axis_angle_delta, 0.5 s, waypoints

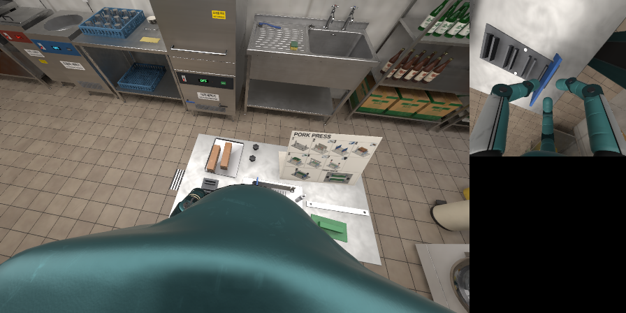R 213 185 113, 0 0 -100, -100 0 0, 32, tips 0 -25 153, 21 12 152, -21 12 152. Base. Camera 94 11 866, 47 8 -88, 17 -99 0

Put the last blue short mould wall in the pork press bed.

position: 0.0 -0.2 -4.4; gripper: 3.2; thumb: 0.0 0.0 0.0; index: 0.0 0.0 0.0; middle: 0.0 0.0 0.0
base: 0.0 0.0 0.0
